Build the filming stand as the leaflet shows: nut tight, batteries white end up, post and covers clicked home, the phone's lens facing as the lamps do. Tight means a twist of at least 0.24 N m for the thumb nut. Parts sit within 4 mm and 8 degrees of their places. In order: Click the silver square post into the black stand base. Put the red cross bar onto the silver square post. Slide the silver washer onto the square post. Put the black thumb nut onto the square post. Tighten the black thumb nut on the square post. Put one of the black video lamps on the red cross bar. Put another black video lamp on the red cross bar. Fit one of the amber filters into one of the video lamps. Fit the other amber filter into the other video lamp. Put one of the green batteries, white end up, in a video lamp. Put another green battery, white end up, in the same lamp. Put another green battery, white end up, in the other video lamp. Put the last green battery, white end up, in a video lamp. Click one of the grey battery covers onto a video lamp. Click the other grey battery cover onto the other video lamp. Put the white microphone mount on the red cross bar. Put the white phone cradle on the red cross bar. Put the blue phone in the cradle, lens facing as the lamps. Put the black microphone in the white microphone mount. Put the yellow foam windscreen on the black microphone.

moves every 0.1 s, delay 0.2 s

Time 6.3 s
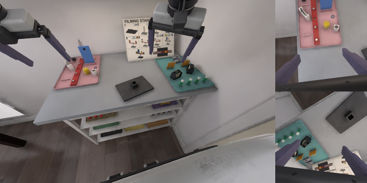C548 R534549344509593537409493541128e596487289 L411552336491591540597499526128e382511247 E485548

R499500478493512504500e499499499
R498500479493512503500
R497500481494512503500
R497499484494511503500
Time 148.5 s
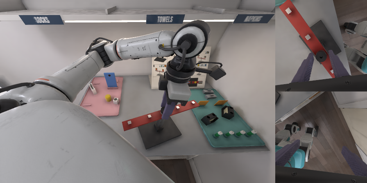C545 R586566229490599486580500440128e621520171 L530584302500600498488498401046e468538338 E538545

L500500500500470500500
L500500500500470500500
L500500500499470500500
L500500500499470500500
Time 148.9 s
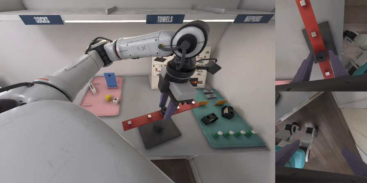C545 R586566229490599486580500440128e621520171 L530584302501600498523498403046e468538338 E538545

L500500500500470501500
L500500500500470501500
L500500499500470500500
L499500500500470500500
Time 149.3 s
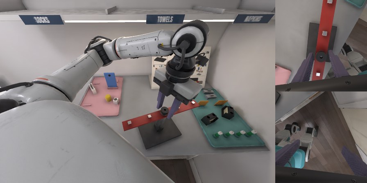C545 R586566229490599486580500440128e621520171 L529584301501600498564498423046e467537338 E538545

L500500500500470500500
L500500500499469500500
L500500500499470500500
L500500500500470500500
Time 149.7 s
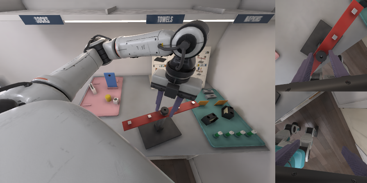C545 R586566229490599486580500440128e621520171 L529584301501600499592498460046e467536338 E538545

L500500500500470500500
L500500500500470500500
L500500500500470500500
L500500500500470500500
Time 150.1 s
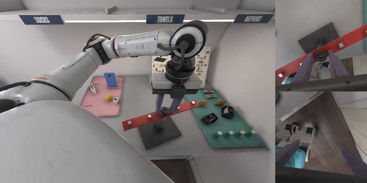C545 R586566229490599486580500440128e621520171 L529584301502600499600498506046e466535338 E538545

L500500500500470500500
L500500500500470500500
L501500501499470500500
L501500501499470500500
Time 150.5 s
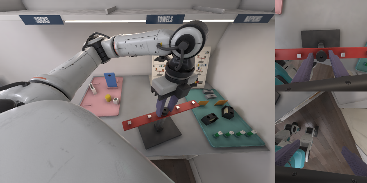C545 R586566229490599486580500440128e621520171 L529584301502600500587498550046e466534338 E538545

L500500500500470500500
L500500500500470500500
L500500500500470500500
L500500500500469501500
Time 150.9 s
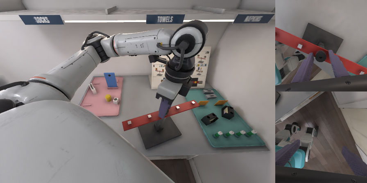C545 R586566229490599486580500440128e621520171 L529584301502600500555499583046e466533338 E538545

L500500500500474501500
L500500500500487500500
hold
hold
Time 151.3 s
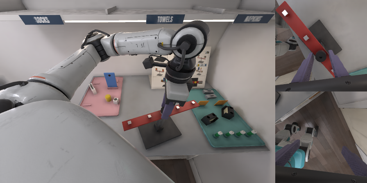C545 R586566229490599486580500440128e621520171 L530584301500600501514499599046e466532338 E538545

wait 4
L500500500500500500495
hold
hold
hold
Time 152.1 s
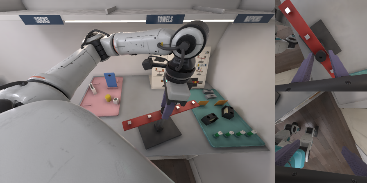C545 R586566229490599486580500440128e621520171 L530584300501600501512499599046e466532338 E538545

L500499500500500500495
hold
L500500500500500500495
hold
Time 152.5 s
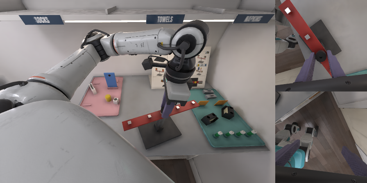C545 R586566229490599486580500440128e621520171 L530584301501600501512499599036e466532338 E538545

L500500500500500500495
hold
L500500500500500500495
hold
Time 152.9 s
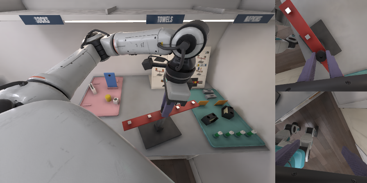C545 R586566229490599486580500440128e621520171 L530584300501600501512499599029e466532338 E538545

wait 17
L500500500500506500500
L500500500500521500500
L500500500500534500500
L500500500500538500500
L500500500500539499500
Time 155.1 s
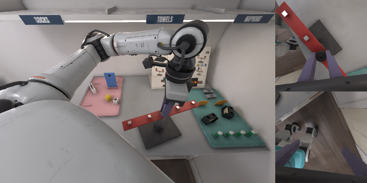C545 R586566229490599486580500440128e621520171 L530584300501600501526499597029e466533338 E538545

L500500500500539499500
L500500500500539500500
L500500500500539500500
L500500500500539499500
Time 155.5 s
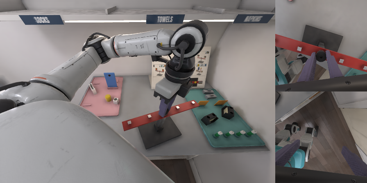C545 R586566229490599486580500440128e621520171 L529584300502600500576499565029e466535338 E538545

L500500500500539499500
L500500500501539499500
L500500500501539499500
L500500500500539499500
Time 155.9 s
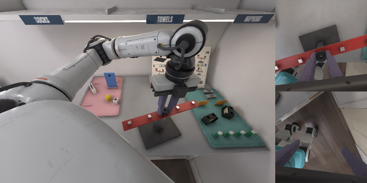C545 R586566229490599486580500440128e620520171 L529584301502600499599499512029e467537338 E538545

L500500500500539499500
L500500500500539499500
L500500500500539499500
L500500500500539499500
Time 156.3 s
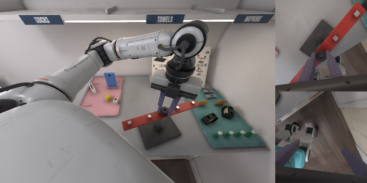C545 R586566229490599486580500440128e620520171 L529584301501600499589498454029e467538338 E538545

L500500501500539499500
L500500501500539499500
L500500500500539499500
L500500500500539499500
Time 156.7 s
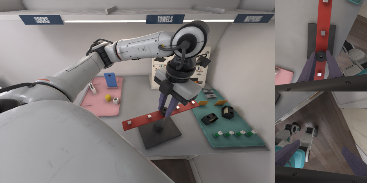C545 R586566229490599486580500440128e620520171 L529584301501600498547498412029e468539338 E538545

L500500500500533499500
L500500500500518500500
hold
hold
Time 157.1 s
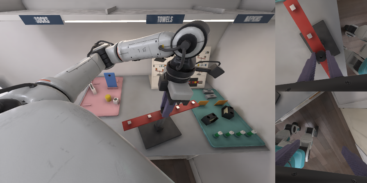C545 R586566229490599486580500440128e620520171 L530584302500600498493498400029e469541337 E538545

L500500500500500500517
hold
hold
hold
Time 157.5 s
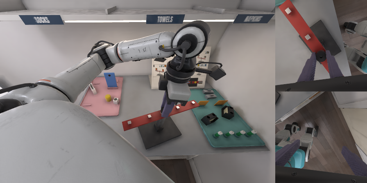C545 R586566229490599486580500440128e621520171 L530584302500600498488498401030e469541337 E538545

hold
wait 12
L500500500500495500500
L500500500500483500500
L500500500500474500500
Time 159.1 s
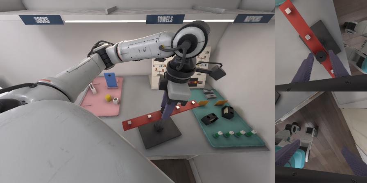C545 R586566229490599486580500440128e621520171 L530584301500600498489498401046e469541337 E538545

L500500500500470500500
L500500500500470500500
L500500500499470500500
L500500500499470500500
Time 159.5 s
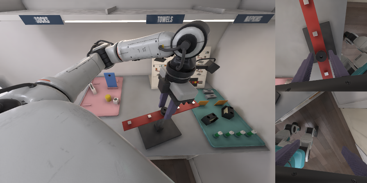C545 R586566229490599486580500440128e621520171 L529584302501600498528498404046e468540337 E538545

L500500500500470501500
L500500500500470501500
L501500499500470500500
L500500500500469500500
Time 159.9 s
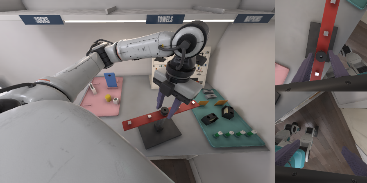C545 R586566229490599486580500440128e621520171 L529584301501600498568498427046e468540338 E538545

L500500500500470500500
L500500500500470500500
L500500500500470500500
L500500500499470500500
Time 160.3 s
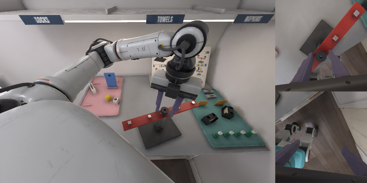C545 R586566229490599486580500440128e621520171 L529584301502600499594498465046e468539338 E538545

L500500500499470500500
L500500500500470500500
L500500500500470500500
L500500500500470500500
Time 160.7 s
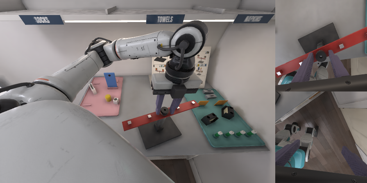C545 R586566229490599486580500440128e621520171 L529584301502600499599498511046e467538338 E538545

L500500500500470500500
L500500500500470500500
L500500500500470500500
L500500500499470500500
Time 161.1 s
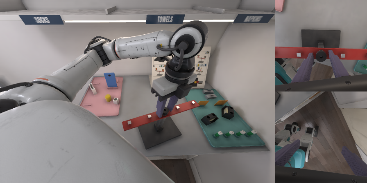C545 R586566229490599486580500440128e621520171 L529584301502600500584498554046e467537338 E538545

L500500500499469500500
L500500501500469500500
L500500500500470500500
L500500500500470500500
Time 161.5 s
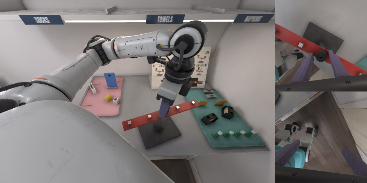C545 R586566229490599486580500440128e621520171 L529584300502600500550499586046e466536338 E538545

L500500500500475501500
L500500500500487500500
hold
L500500500500500500500
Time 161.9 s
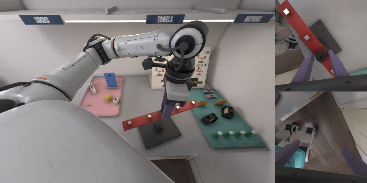C545 R586566229490599486580500440128e621520171 L530584300501600501513499599046e466535338 E538545

hold
hold
hold
hold
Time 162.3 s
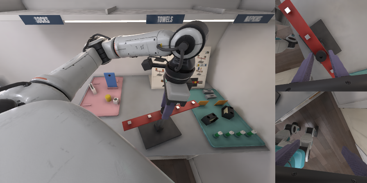C545 R586566229490599486580500440128e621520171 L530584300501600501512499599046e466535338 E538545

L500500500500500500495
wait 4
L500500500500500500495
hold
L500500500500500500495
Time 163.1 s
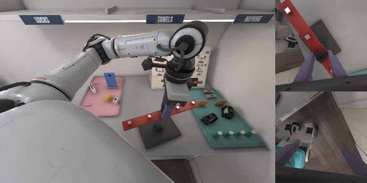C545 R586566229490599486580500440128e621520171 L530584300501600501512499599036e466535338 E538545

hold
L500500500500500500495
hold
L500500500500500500495
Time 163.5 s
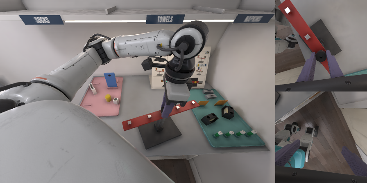C545 R586566229490599486580500440128e621520171 L530584300501600501512499599029e466535338 E538545

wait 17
L500500500500506500500
L500500500500521500500
L500500500500534500500
L500500500500539500500
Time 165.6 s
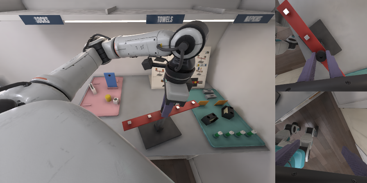C545 R586566229490599486580500440128e621520171 L530584300502600501526499597029e466536338 E538545

L500500500500539500500
L500500500500539500500
L500500500500539500500
L500500500500539499500
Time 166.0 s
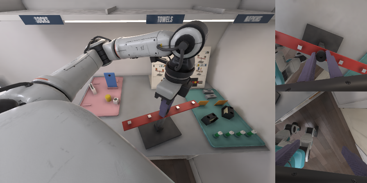C545 R586566229490599486580500440128e621520171 L529584300502600500571499571029e467537338 E538545

L500500500500539499500
L500500500500539499500
L500500500501539499500
L500500500501539499500
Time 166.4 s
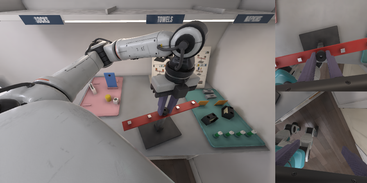C545 R586566229490599486580500440128e621520171 L529584301502600499598498519029e467539338 E538545

L500500500500539499500
L500500500500539499500
L500500500500539499500
L500500500500539499500
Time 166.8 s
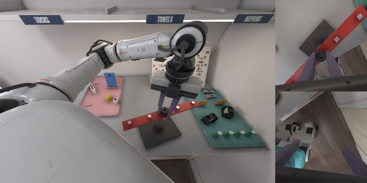C545 R586566229490599486580500440128e620520171 L529584301501600498592498460029e468540338 E538545

L501500500500539499500
L501500500500539499500
L500500500500539499500
L500500500500539499500
